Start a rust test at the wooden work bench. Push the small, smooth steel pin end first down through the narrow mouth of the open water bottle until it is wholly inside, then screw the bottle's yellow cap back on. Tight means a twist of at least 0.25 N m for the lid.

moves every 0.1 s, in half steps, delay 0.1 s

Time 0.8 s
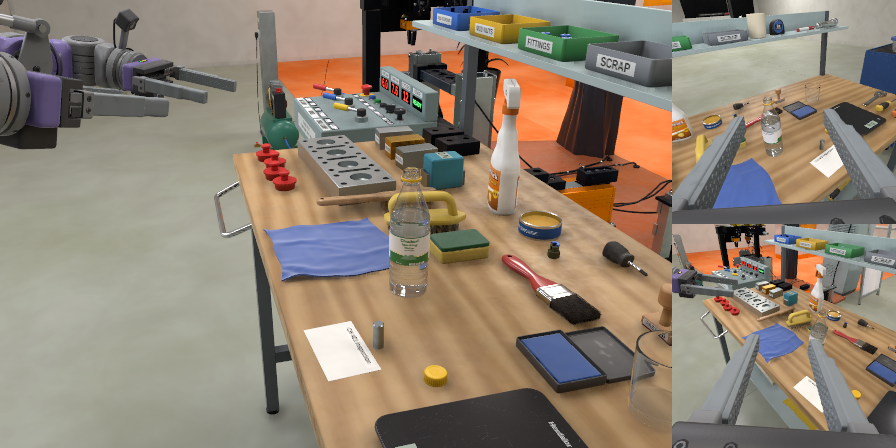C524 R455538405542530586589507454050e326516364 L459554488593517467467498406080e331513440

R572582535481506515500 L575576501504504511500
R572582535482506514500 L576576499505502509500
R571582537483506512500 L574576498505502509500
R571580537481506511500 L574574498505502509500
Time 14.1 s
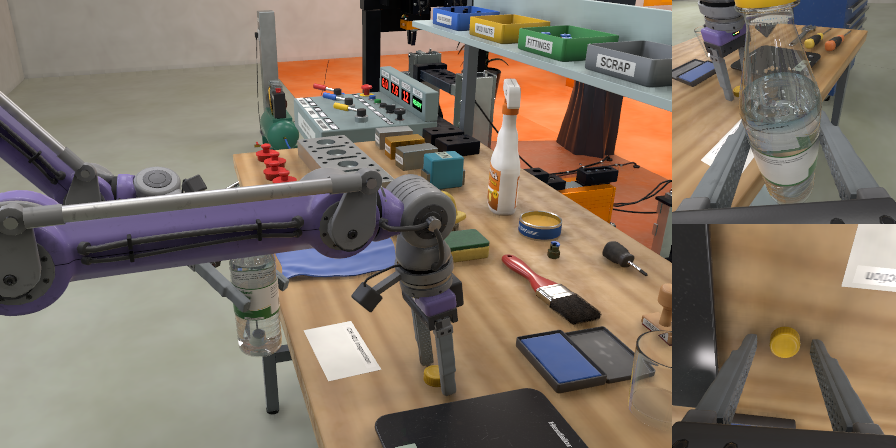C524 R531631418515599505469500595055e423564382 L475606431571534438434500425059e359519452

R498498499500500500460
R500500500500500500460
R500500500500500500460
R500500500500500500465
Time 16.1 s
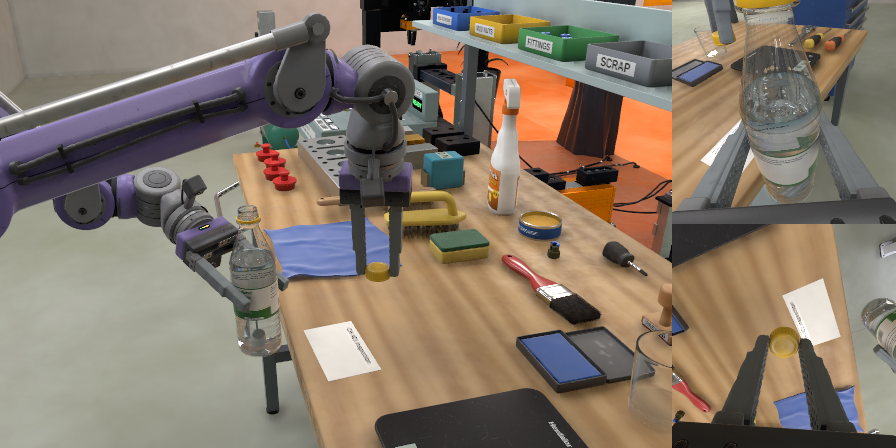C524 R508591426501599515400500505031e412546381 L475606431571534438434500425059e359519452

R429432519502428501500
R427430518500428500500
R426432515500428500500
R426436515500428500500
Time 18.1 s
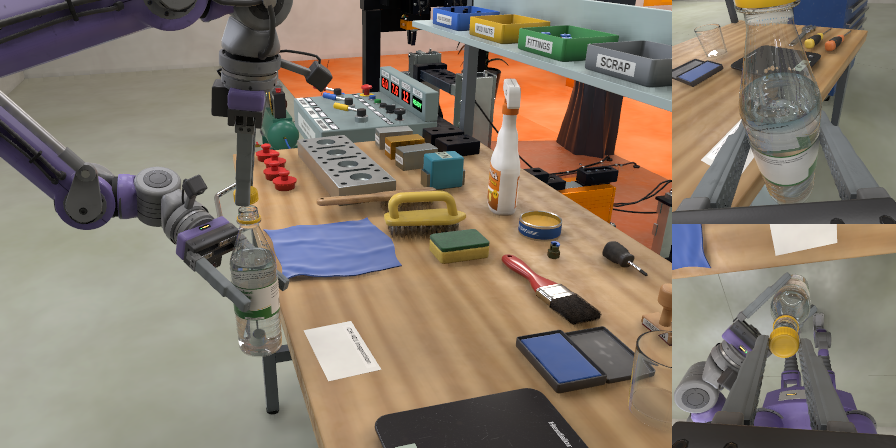C524 R469572434488598516504517401031e386523375 L475606431571534438434500425059e359519452

R500514500520500496500
R501512503509500500500
R502508505
R501504507498500499500
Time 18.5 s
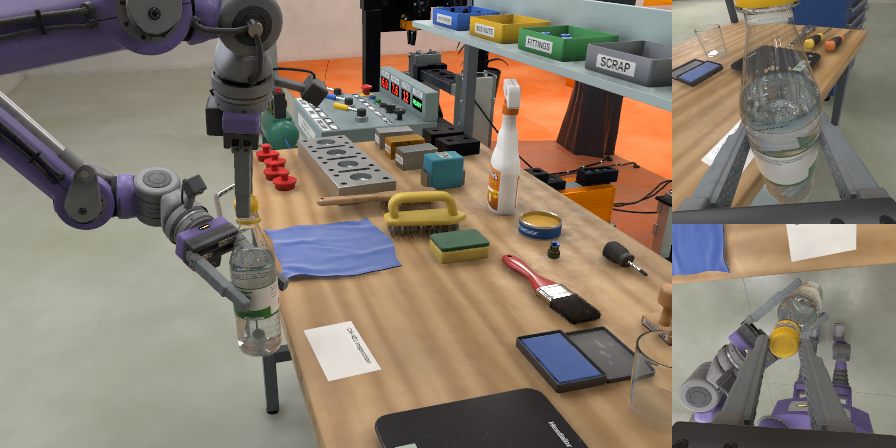C524 R470575435489596525504526404031e383521373 L475606431571534438434500425059e359519452

R499504506486500502500
R498506504473500505500
R499508502470500508500
R500506500472500507500 L500498500500500500500
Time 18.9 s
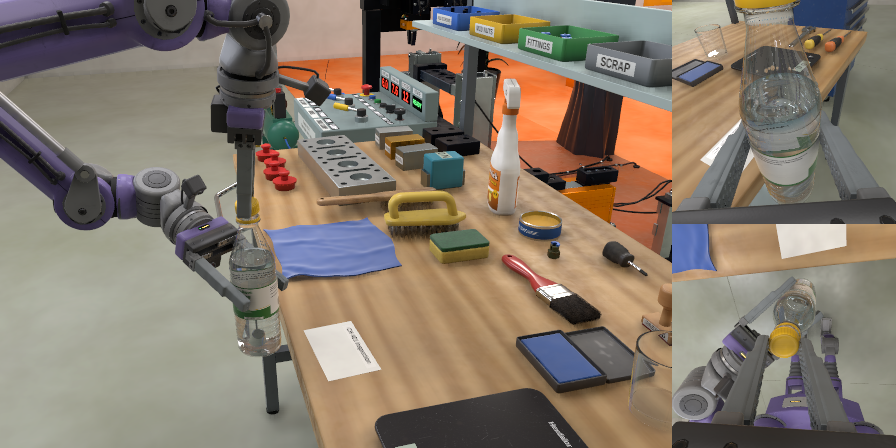C524 R469576435487599509504510401031e388525378 L475606431571534438434500425059e360519452

R499504497480500504500
R500504496488500501500
hold
hold
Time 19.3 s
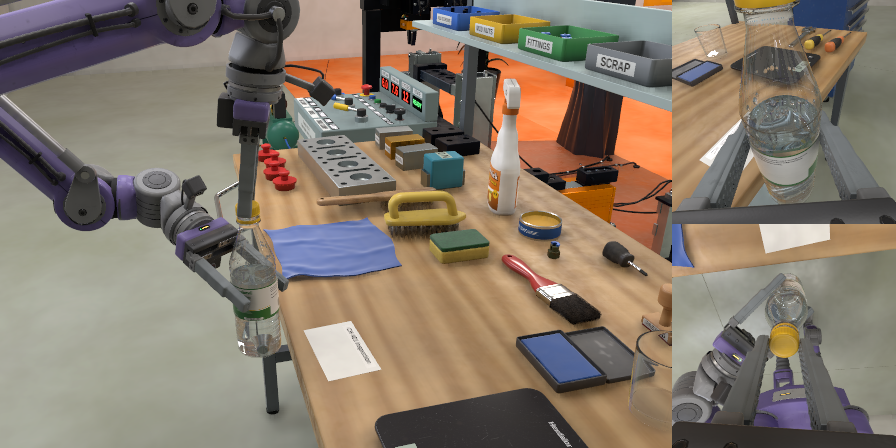C524 R469576435485599501504502400031e391527381 L475606431571534438434499425059e360519452

hold
hold
hold
hold
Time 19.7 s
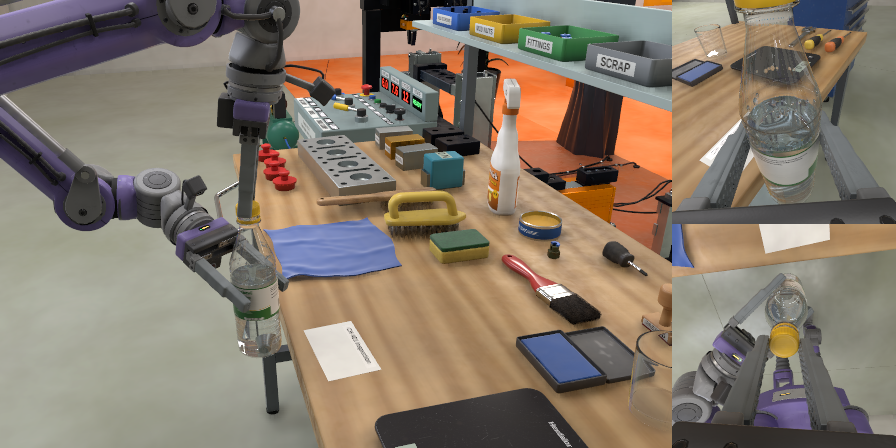C524 R469576435485599501504502400031e391527381 L475606431571534438434500425059e360519452

hold
hold
hold
hold
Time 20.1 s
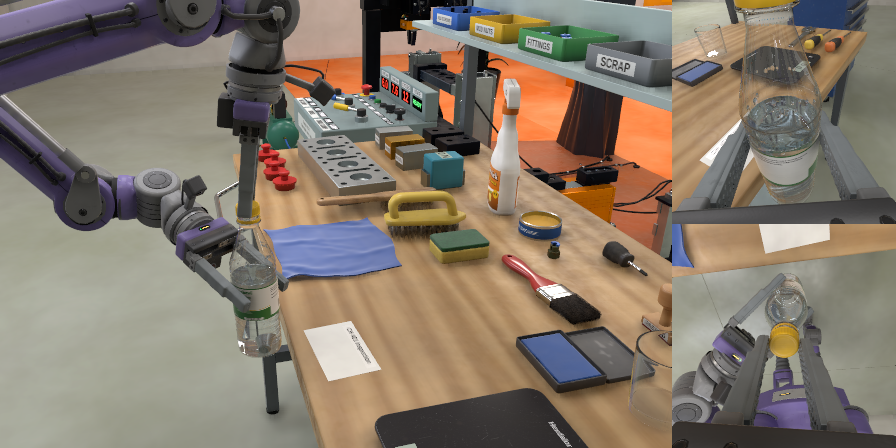C524 R469576435485599501504502400031e391527381 L475606431571534438434500425059e360519452

hold
hold
hold
hold
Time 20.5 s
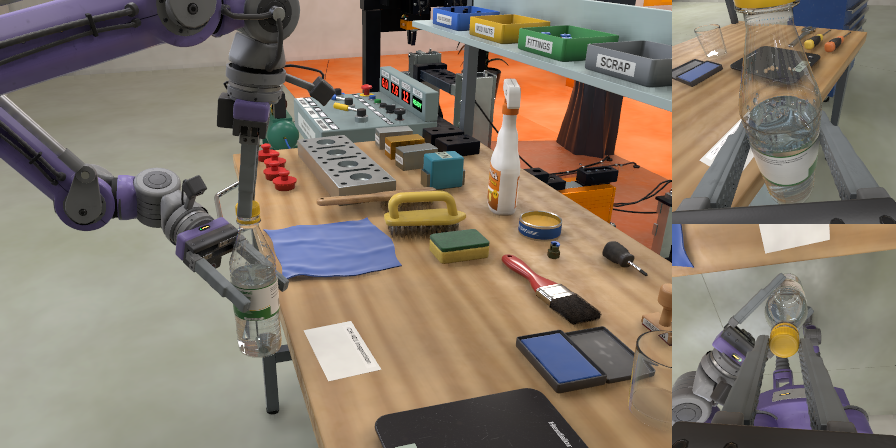C524 R469576435485599501504502400031e391527381 L475606431571534438434500425059e360519452

hold
hold
hold
hold
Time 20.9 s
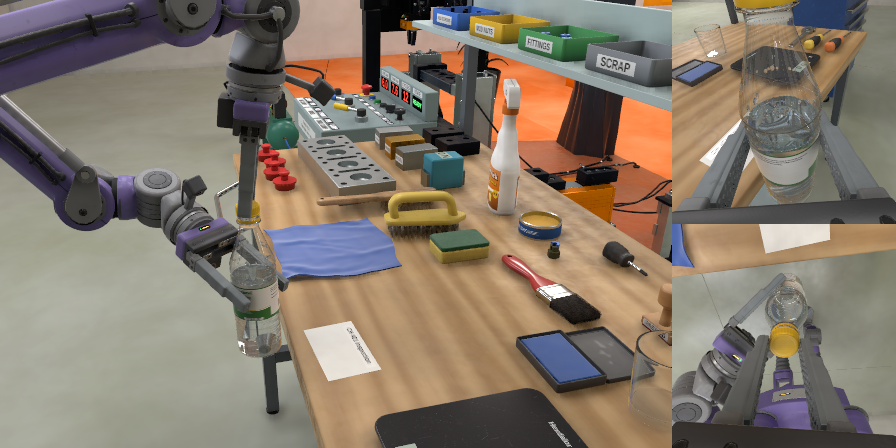C524 R469576435485599501504502400031e391527381 L475606431571534438434500425059e360519452

hold
hold
hold
hold
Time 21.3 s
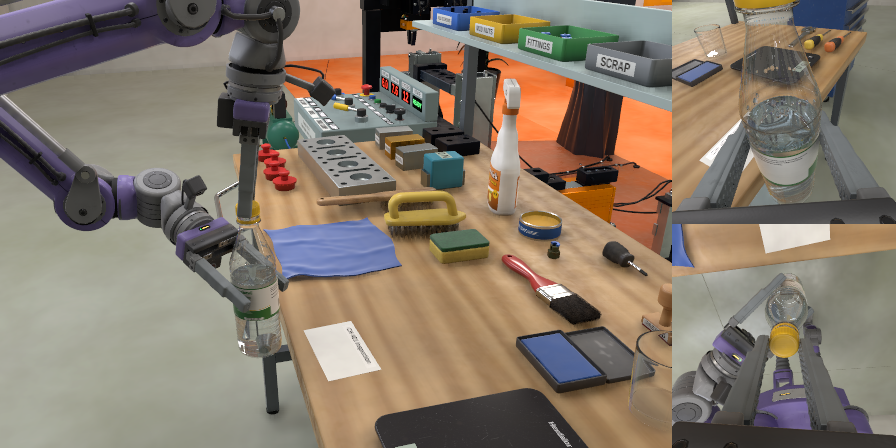C524 R469576435485599501504502400031e391527381 L475606431571534438434500425059e360519452

hold
hold
hold
R499506497496518500500
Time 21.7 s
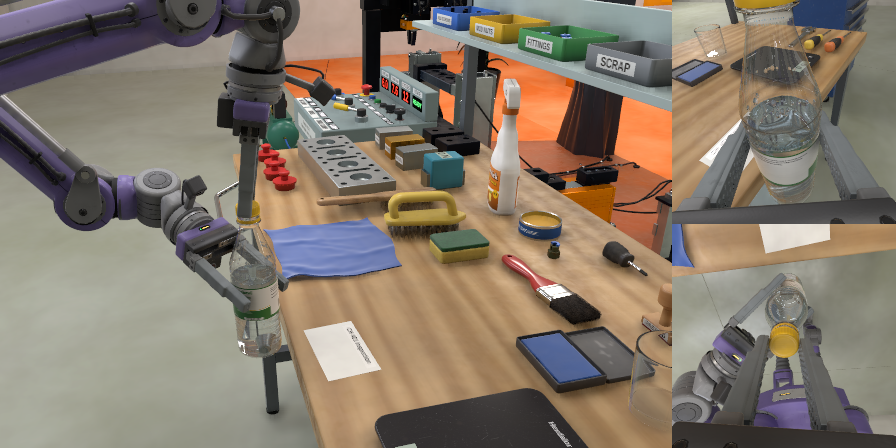C524 R469576435485599501504502400031e391527381 L475606431571534438434500425059e360519452

R498508499497536501500
R498506499497556501500
R498506499497572501500
R498506499497580501500
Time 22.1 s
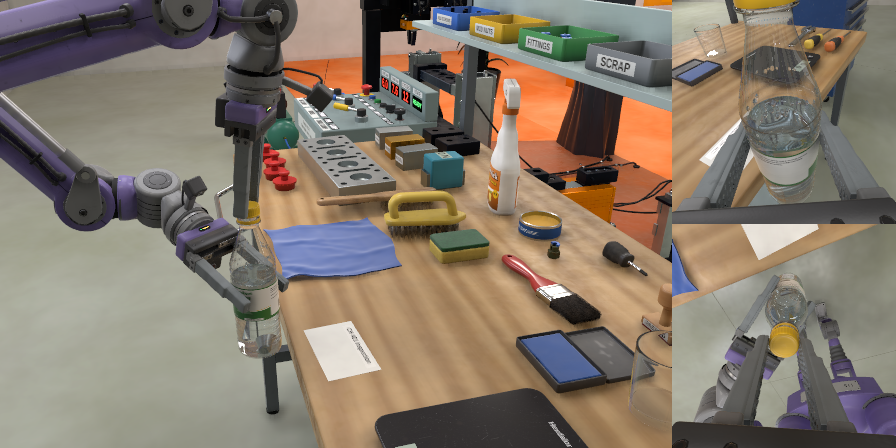C524 R469577435487599507466502406031e389525379 L475607431571534438434500425059e360519452

R498506499497582501500
R498506499497582501500
R500506500498582504500
R500506500498580504500
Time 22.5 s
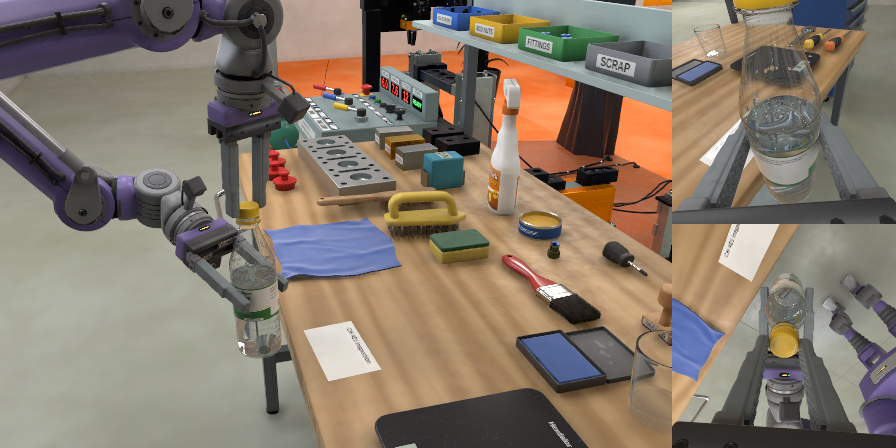C524 R470577436493599513418502442031e385522376 L475607431571534438434500425059e360519452

R498506499499580502500
R498506499499582502500
R498506499498582504500
R500506500500582504500
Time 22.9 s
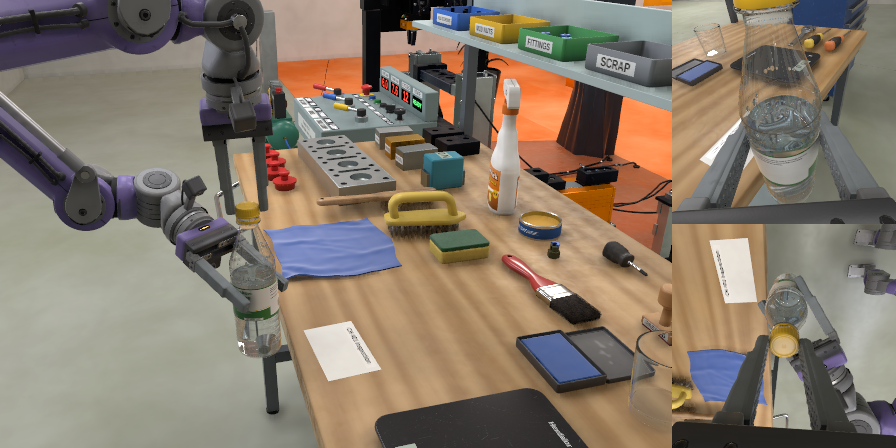C524 R470577436502599515400502498031e380520373 L475607431571534438434500425059e360519452

R500506500501582503500
R498506499501580503500
R498506499501580503500
R500506500501582503500
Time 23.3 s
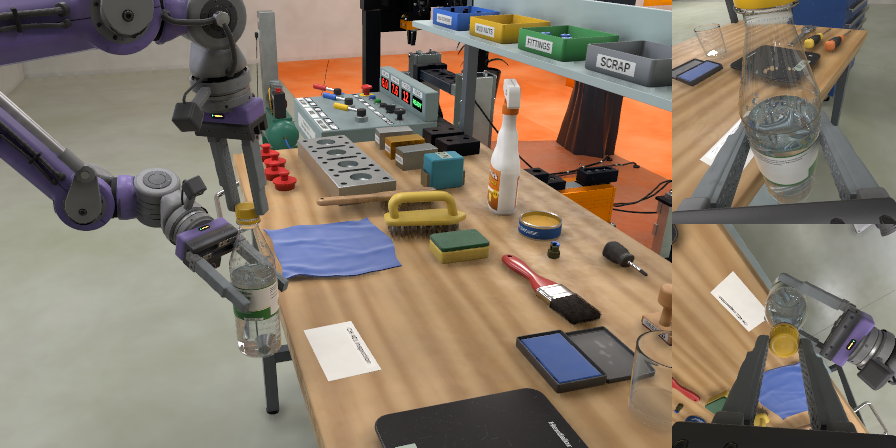C524 R470577436511599511416503555031e376518372 L475607431571534438434500425059e360519452

R500506500501582503500
R500506500501580503500
R500506500502580501500
R498506499502582501500
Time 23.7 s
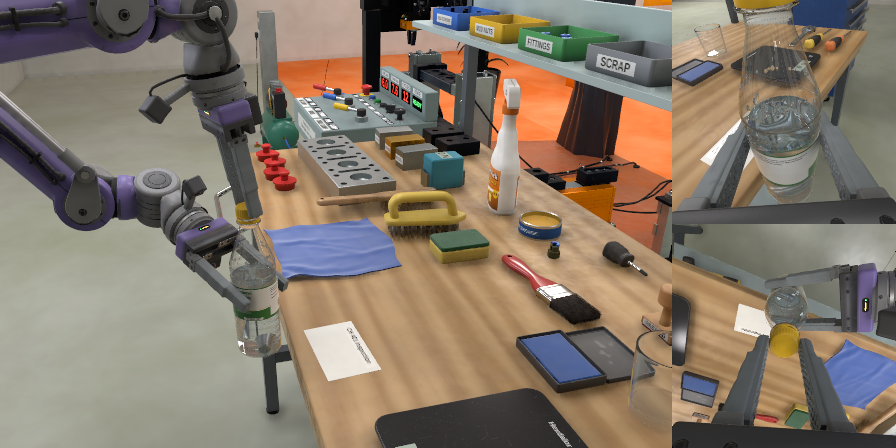C524 R471577435515599503462503592031e376518373 L475607431571534438434500425059e360519452

R498506499502582501500
R500506500502582501500
R500506500503582499500
R500506500503580499500
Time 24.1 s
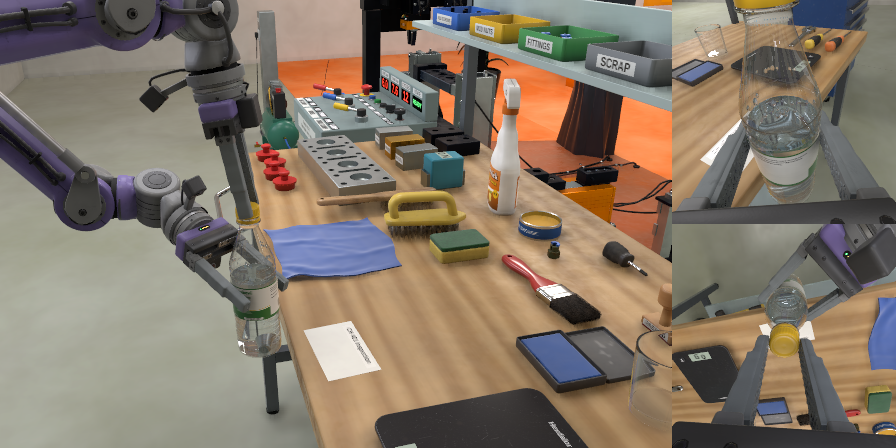C524 R471577435515599494521503598031e379520376 L475607431571534438434500425059e360519452

R498506499503580499500
R499506497503582499500
R501506498503582499500
R500506500501582498500
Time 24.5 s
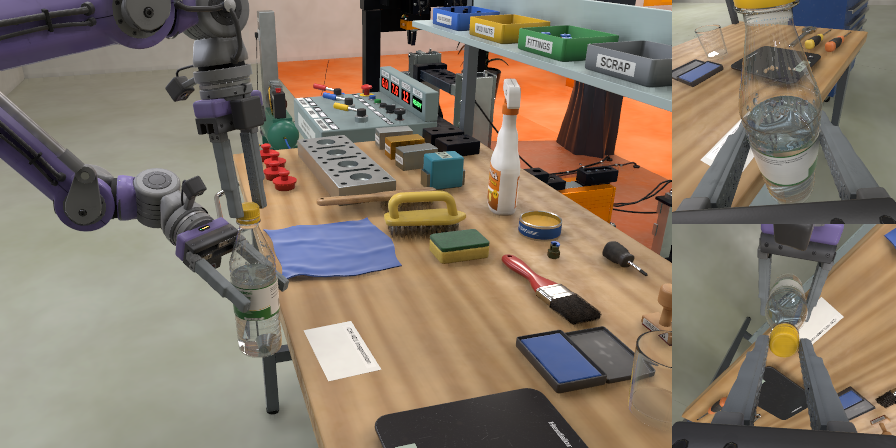C524 R470577435510599487572502569031e383522379 L475607431571534438434500425059e360519452

R498506499501582498500
R498508499502580496500
R499506497502580496500
R501506498501578498500
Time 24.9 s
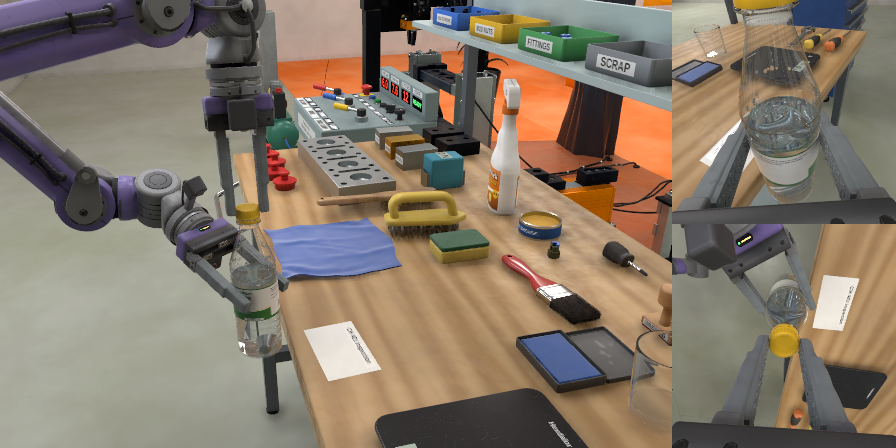C524 R470577434501599484598501517031e387525383 L475607431570534438434500425059e360519452

R500506500501572498500
R500506500499566497500
R498506499499560497500
R498504499500554500500
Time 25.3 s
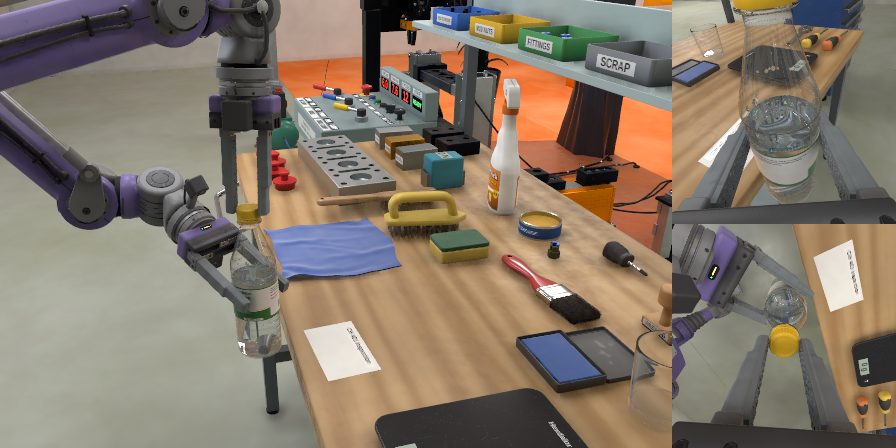C524 R470578435495599484596500472031e390527384 L475607431570534437433500426059e360519452

R499504497500546500500
R501504498500530500500
hold
hold
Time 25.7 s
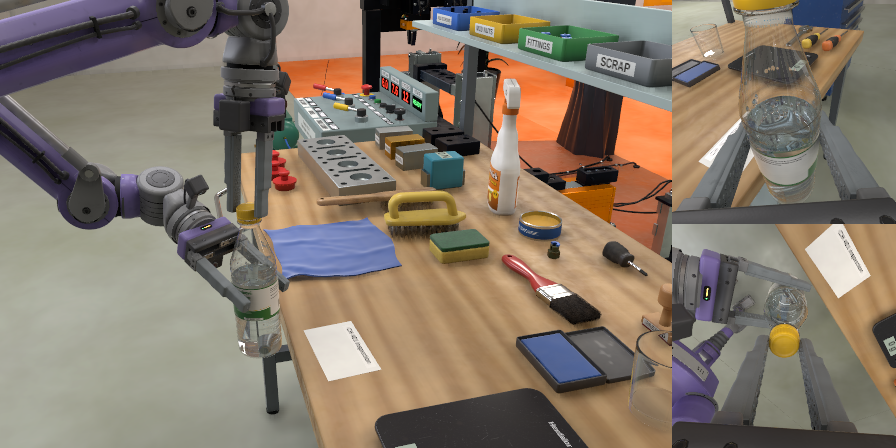C524 R470578434492599486589500454031e391528384 L475607431570534437433500426059e360519452

hold
hold
hold
hold
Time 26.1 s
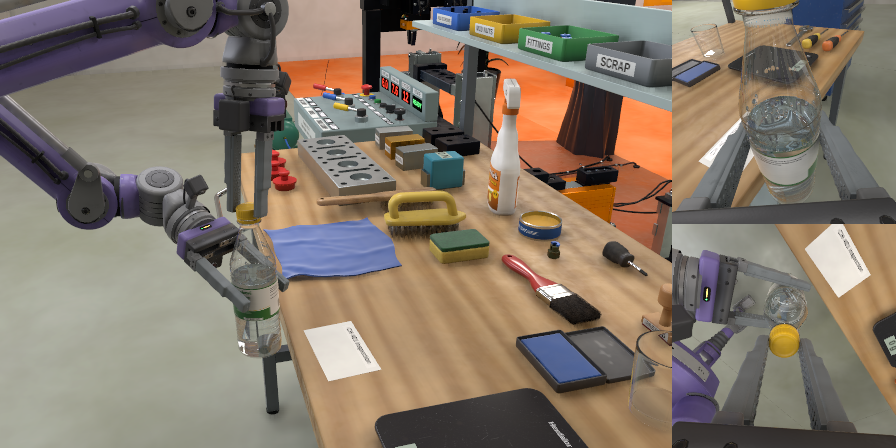C524 R470578434492599486589500454031e391528384 L475607431570534437433500426059e360519452

hold
hold
hold
hold
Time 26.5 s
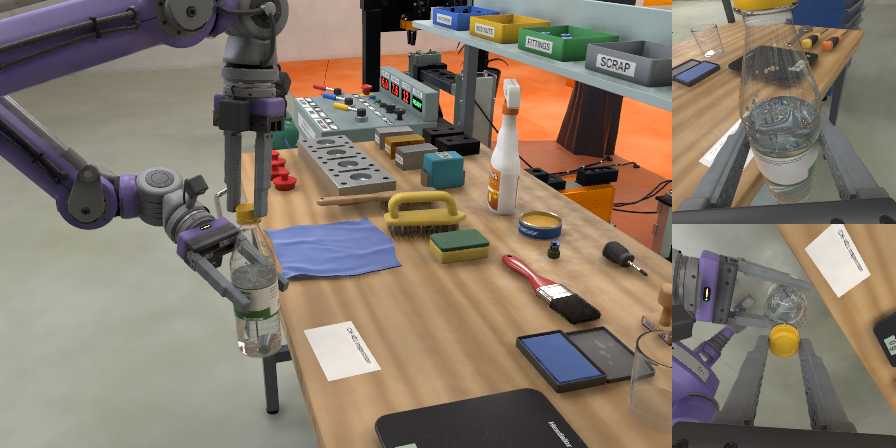C524 R470578434492599486589500454031e391528384 L475607431570534437433500426059e360519452

hold
hold
hold
hold
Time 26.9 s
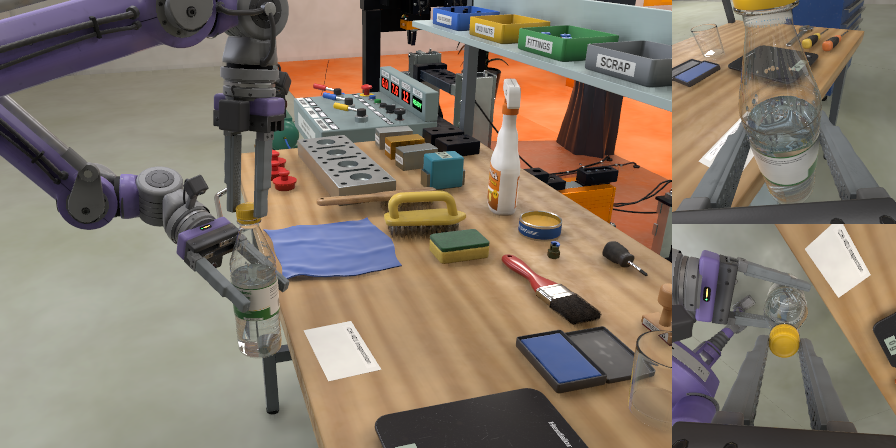C524 R470578435492599486589500454031e391528384 L475607431570534437433500426059e360519452

hold
hold
hold
hold
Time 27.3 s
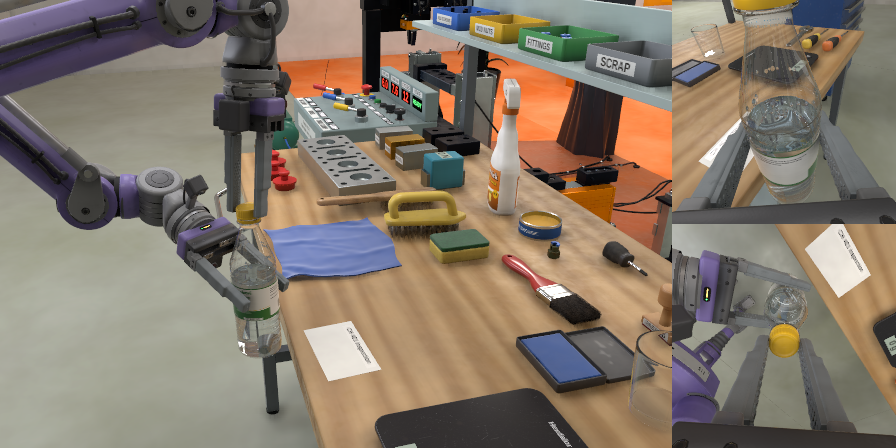C524 R470577435492599486589501454031e391528384 L475607431570534437433500426059e360519452

hold
hold
hold
hold
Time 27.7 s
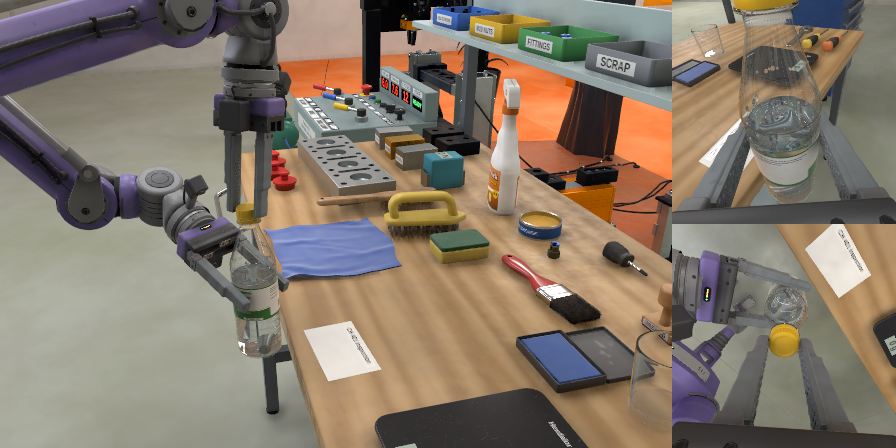C524 R470577435492599486589501454031e391528384 L475607431570534437433500426059e360519452

R501504498501530498500
R498504499501550498500
R498504499500538500500
R500504500
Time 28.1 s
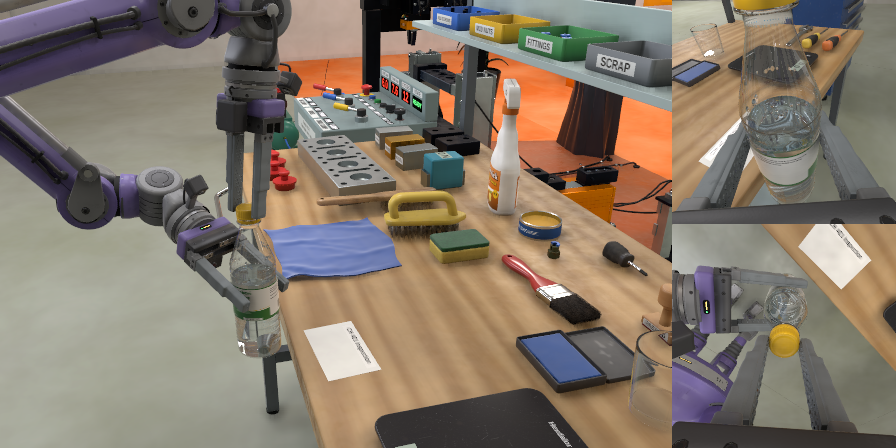C524 R470578434490599488577500436031e391529384 L475607431570534437433500426059e360519452

R500504500500508500500
hold
R501504498
hold
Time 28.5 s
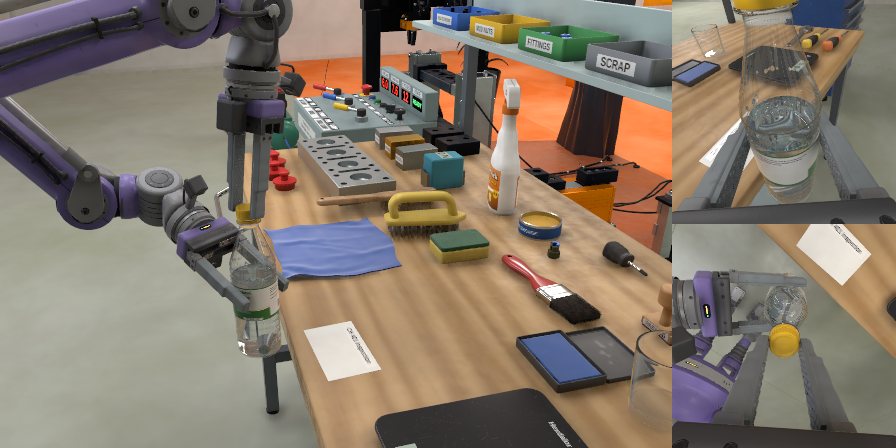C524 R469578434489599488576500435030e392529384 L475607431570534437433500426059e360519452

hold
hold
hold
hold
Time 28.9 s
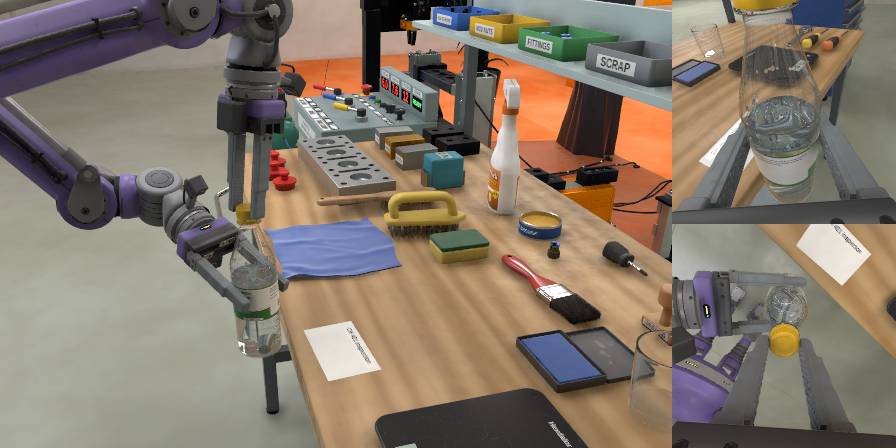C524 R470578434489599488576500435030e392529384 L475607431570534437433500426059e360519452

hold
hold
hold
hold
